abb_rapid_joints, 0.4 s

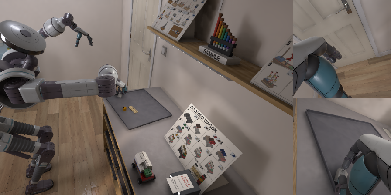R joints 133 24 -104 102 61 -97 120, 785 -24 25, 2 -1 -100, 74 -67 2, 7, tips 24 38 134, 26 77 136, 9 54 81. L joints 134 85 -63 118 83 -94 40, 599 481 329, 0 0 -100, -98 -18 0, 119, tips 21 14 152, 30 -130 154, 6 -130 154. Torso joints 281. Camera 269 -1279 866, 46 71 -53, 87 -47 11
T_ROB_R: MoveAbsJ [133.2,23.8,-104.1,102.0,61.0,-97.0,120.4], vmax, fine, tool0;
T_ROB_R: g_MoveTo 7.0;
T_ROB_R: Set_thumb [24.1,38.1,133.6];
T_ROB_R: Set_index [26.3,76.8,135.5];
T_ROB_R: Set_middle [8.9,54.3,81.0];
T_ROB_L: MoveAbsJ [134.5,85.2,-62.5,117.8,82.5,-93.8,40.0], vmax, fine, tool0;
T_ROB_L: g_MoveTo 119.0;
T_ROB_L: Set_thumb [21.4,13.5,151.9];
T_ROB_L: Set_index [29.9,-129.6,153.6];
T_ROB_L: Set_middle [5.8,-130.2,154.5];
Set_torso [281.2];

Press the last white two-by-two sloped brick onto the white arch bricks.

T_ROB_R: MoveAbsJ [133.3,23.9,-103.9,102.0,61.1,-97.1,120.2], vmax, fine, tool0;
T_ROB_R: g_MoveTo 0.0;
T_ROB_R: Set_thumb [25.2,46.1,130.6];
T_ROB_R: Set_index [27.3,69.9,132.5];
T_ROB_R: Set_middle [8.8,55.4,79.4];
